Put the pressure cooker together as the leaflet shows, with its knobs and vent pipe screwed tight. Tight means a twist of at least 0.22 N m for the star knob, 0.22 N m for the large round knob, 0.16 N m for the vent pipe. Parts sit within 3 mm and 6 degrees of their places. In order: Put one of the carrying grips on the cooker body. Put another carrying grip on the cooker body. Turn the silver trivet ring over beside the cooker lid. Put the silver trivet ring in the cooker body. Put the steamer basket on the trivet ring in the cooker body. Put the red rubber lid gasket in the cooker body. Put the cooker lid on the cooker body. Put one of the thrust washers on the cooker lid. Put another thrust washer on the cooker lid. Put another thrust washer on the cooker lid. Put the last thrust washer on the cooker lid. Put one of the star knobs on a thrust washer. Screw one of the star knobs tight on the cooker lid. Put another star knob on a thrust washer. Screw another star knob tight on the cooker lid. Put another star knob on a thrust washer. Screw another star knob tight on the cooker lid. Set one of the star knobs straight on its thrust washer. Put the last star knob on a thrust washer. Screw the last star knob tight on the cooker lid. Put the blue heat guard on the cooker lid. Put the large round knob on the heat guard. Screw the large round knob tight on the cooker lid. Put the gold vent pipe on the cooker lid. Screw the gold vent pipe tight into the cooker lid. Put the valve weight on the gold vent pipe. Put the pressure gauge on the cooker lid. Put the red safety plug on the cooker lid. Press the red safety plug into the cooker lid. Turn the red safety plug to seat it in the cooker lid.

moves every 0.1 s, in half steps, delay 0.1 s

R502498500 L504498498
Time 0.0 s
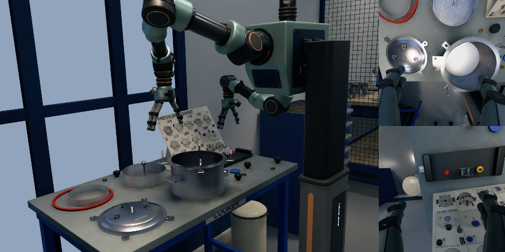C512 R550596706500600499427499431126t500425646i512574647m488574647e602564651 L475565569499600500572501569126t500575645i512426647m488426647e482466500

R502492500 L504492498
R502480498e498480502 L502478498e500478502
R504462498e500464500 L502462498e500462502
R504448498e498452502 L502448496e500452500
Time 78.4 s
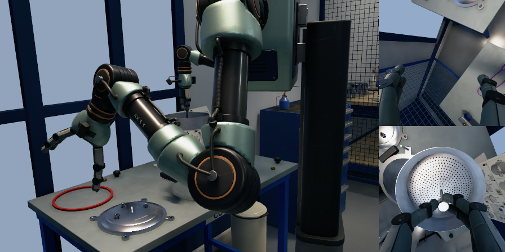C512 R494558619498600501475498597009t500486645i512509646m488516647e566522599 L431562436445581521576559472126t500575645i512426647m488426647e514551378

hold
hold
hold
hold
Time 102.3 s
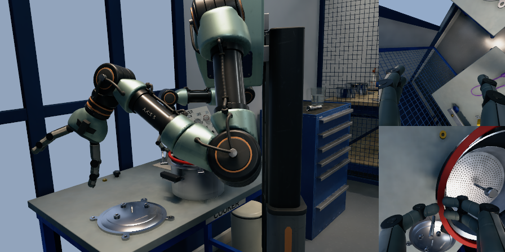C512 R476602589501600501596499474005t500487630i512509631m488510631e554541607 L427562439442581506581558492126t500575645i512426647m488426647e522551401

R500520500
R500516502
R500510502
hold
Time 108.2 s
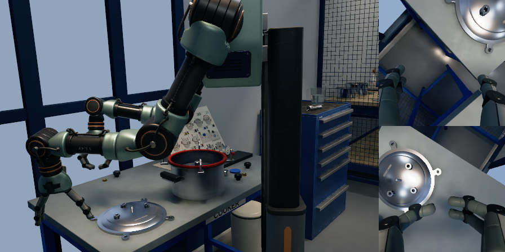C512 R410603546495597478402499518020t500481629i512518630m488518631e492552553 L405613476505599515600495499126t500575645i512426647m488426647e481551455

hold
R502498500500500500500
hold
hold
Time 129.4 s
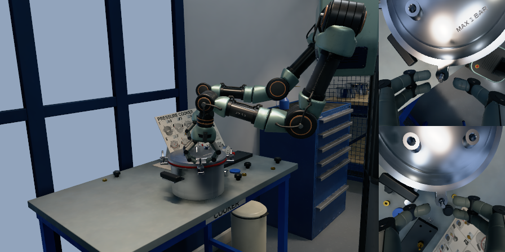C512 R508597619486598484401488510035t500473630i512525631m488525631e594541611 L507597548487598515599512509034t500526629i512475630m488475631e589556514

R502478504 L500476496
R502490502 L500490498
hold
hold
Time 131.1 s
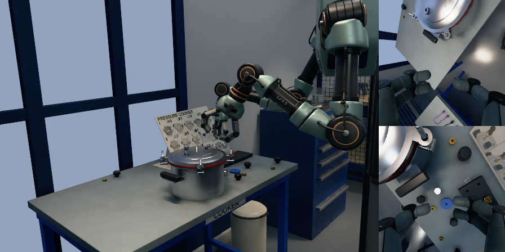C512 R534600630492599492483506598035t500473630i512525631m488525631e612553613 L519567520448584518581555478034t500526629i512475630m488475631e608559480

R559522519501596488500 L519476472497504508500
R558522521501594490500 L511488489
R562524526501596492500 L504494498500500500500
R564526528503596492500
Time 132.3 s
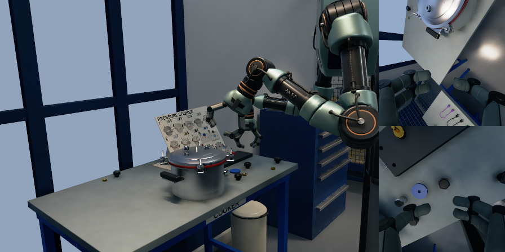C512 R566614643500600502595500530035t500473630i512525631m488525631e642561620 L522562515444581518577558475034t500526629i512475630m488475631e607551458

R500498498
hold
hold
hold
R502500500
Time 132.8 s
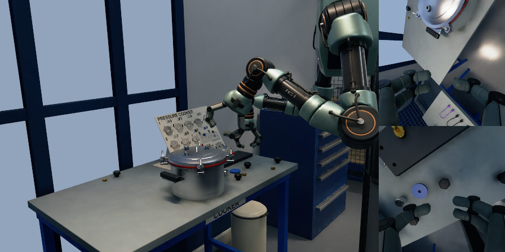C512 R565614643500600502595500530035t500473630i512525631m488525631e642561620 L522563515444581518577558475034t500526629i512475630m488475631e607551458

hold
hold
hold
B501504499
B503516496
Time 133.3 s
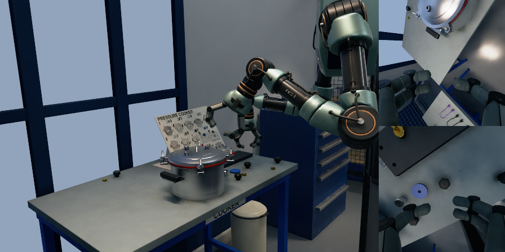C512 R565614643500600502595500530035t500473630i512525631m488525631e642561620 L522563515444581518577558475034t500526629i512475630m488475631e607551458

B505532492
B508544490
B509550489
B508546489
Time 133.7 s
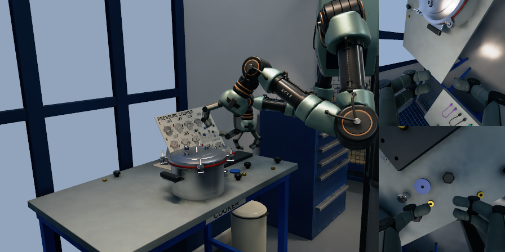C512 R563614636500600501596500528035t500473630i512525631m488525631e638561610 L517562509444581519576559473034t500526629i512475630m488475631e600551448

B506536491
B503518495
hold
hold
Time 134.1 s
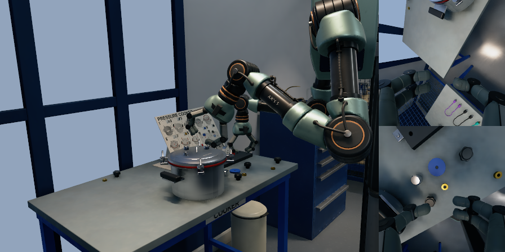C512 R555613621500600502597499526035t500473630i512525631m488525631e632561597 L506563494446581521576558472034t500526629i512475630m488475631e591551437

hold
hold
hold
hold
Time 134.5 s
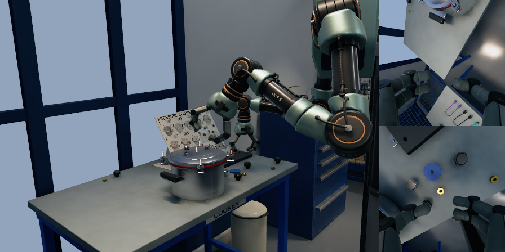C512 R558614625500600501597500526035t500473630i512525631m488525631e633561597 L509562499445581520576559471034t500526629i512475630m488475631e591551437

hold
hold
hold
hold
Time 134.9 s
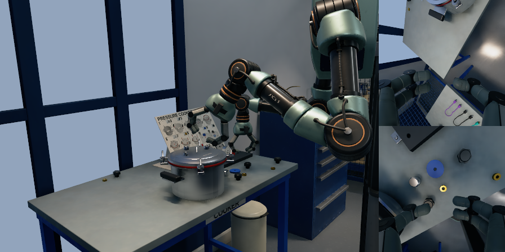C512 R557614623500600502597499526035t500473630i512525631m488525631e632561597 L507563497445581521576558472034t500526629i512475630m488475631e591551436

R504518498
R504540496
R508558497
R508562499
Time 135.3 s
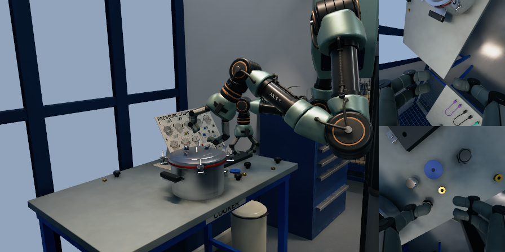C512 R558618623500600501597500526035t500473630i512525631m488525631e633561597 L508563497445581521576558471034t500526629i512475630m488475631e591551437

R508552501
R506536501
R504518500
hold
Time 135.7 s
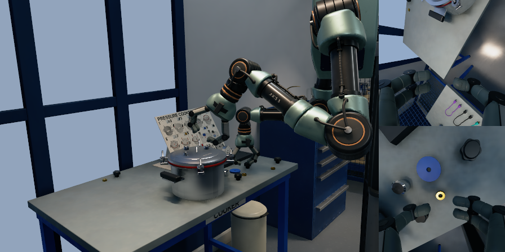C512 R559629623500600501597499526035t500473630i512525631m488525631e633561596 L508563497445581521576558471034t500526629i512475630m488475631e591551437

hold
hold
R498512498
R494528497500502500500
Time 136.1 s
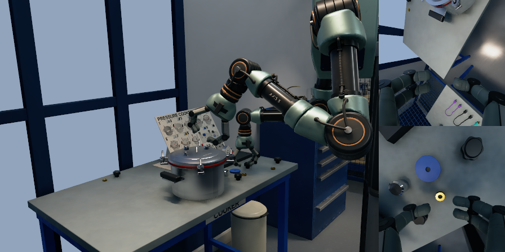C512 R559630623500600502597500526035t500473630i512525631m488525631e633561596 L508563497445581521576558471034t500526629i512475630m488475631e591551437

R494544497
R496548496
R498538496
R502526498
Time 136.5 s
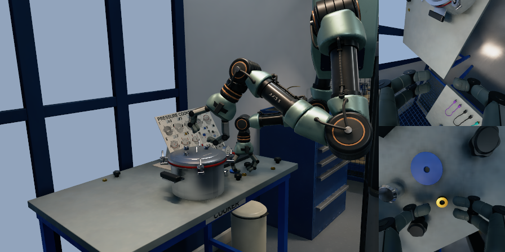C512 R557638622500600501597499525035t500473630i512525631m488525631e630561595 L508563497445581521576558471034t500526629i512475630m488475631e591551437

R504512500
hold
Rt500501500
hold
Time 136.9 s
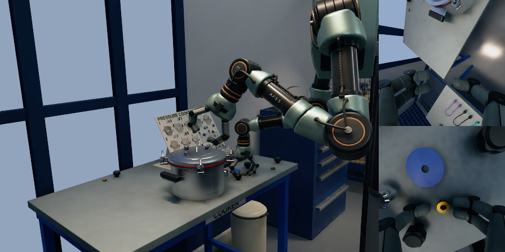C512 R557642622500600502597500525035t500473630i512525631m488525631e629561595 L508563497445581521576559471034t500526629i512475630m488475631e591551437

Rt500505500i500496500m500496500
Rt500505500i500495500m500495500
Ri500495500m500495500
Rt500503500i500495500m500495500
Ri500495500m500495500
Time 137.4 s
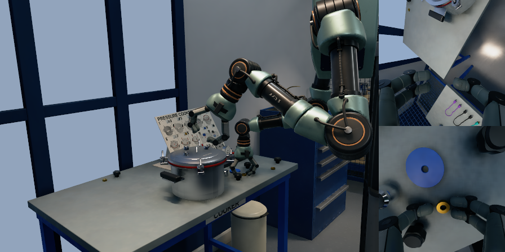C512 R557642622500600502597500525025t500478630i512521630m488521630e629561595 L508563497445581521576558471034t500526629i512475630m488475631e591551437

Rt500502500i500495500m500495500
Rt500503500i500495500m500495500
Rt500504500i500495500m500495500
Rt500504500i500495500m500495500
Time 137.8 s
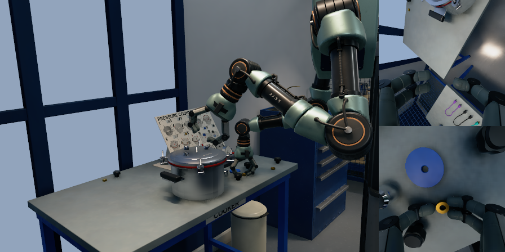C512 R557642622500600502597500525017t500481630i512515630m488515630e629561595 L508563497445581521576558471034t500526629i512475630m488475631e591551437

Rt500500499i500499500m500499500
Rt500501499i500498499m500499499
Rt500504497i500497498m500498498
Rt500505497i500497498m500497498
hold
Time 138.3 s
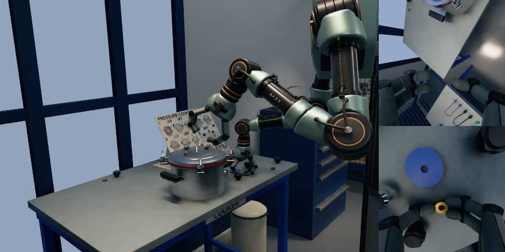C512 R557642622500600502597499525014t500482629i512513631m488513630e629561595 L508563497445581521576558471034t500526629i512475630m488475631e591551437

Rt500505498i500495498m500496498
Rt500505499
hold
R500500500
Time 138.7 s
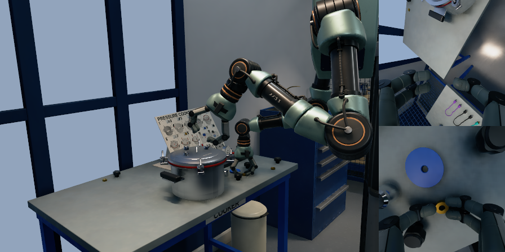C512 R557642622500600502597499525013t500483628i512513631m488513630e629561595 L508563497445581521576558471034t500526629i512475630m488475631e591551437

hold
R500500500
hold
hold
R502488500
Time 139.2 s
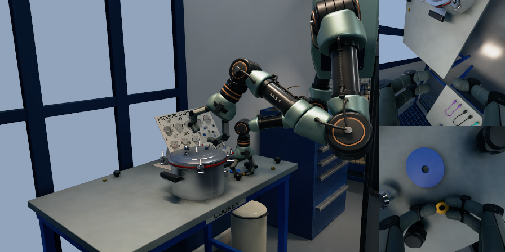C512 R557642622500600502597499525013t500483629i512513631m488513630e629561595 L508563497445581521576558471034t500526629i512475630m488475631e591551437

R502474500
R502458500
R502444500
R498424500
